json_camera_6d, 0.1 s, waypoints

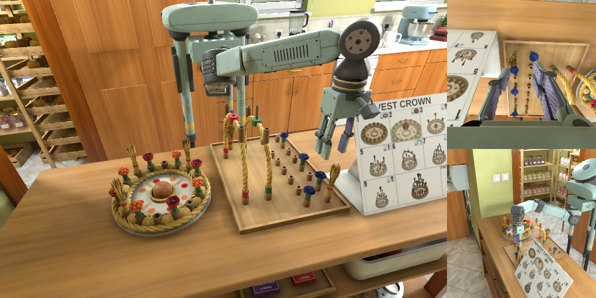R 270 -5 592, 3 84 54, -97 17 -20, 44. Base. Camera 522, -4 -84 -54
{"arm": {"position": [0.270, -0.005, 0.592], "rotation": [0.254, 0.519, -0.816, -0.967, 0.166, -0.195], "gripper": 0.044}, "base": [0.000, 0.000, 0.000]}

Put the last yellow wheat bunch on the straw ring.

{"arm": {"position": [0.290, 0.005, 0.603], "rotation": [0.252, 0.517, -0.818, -0.967, 0.166, -0.193], "gripper": 0.043}, "base": [0.000, 0.000, 0.000]}
